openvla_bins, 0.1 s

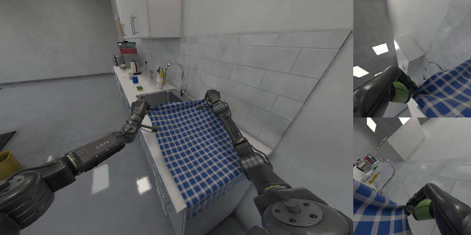R 212 -136 822, -2 4 100, -1 -100 4, 0, tips 19 43 124, 22 53 127, 6 44 124, -13 47 122, -27 49 109. L -160 -57 662, 7 -9 99, -4 99 9, 0, tips 12 -45 123, 22 -50 126, 4 -51 127, -12 -47 122, -28 -49 110. Head -28 33. Camera 524, 0 -84 -55

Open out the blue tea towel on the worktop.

124 127 136 128 128 128 0 128 128 128 128 128 128 128 128 128 128 128 128 128 128 128 124 127 136 127 127 128 0 128 128 128 128 128 128 128 128 128 128 128 128 128 128 128 128 128
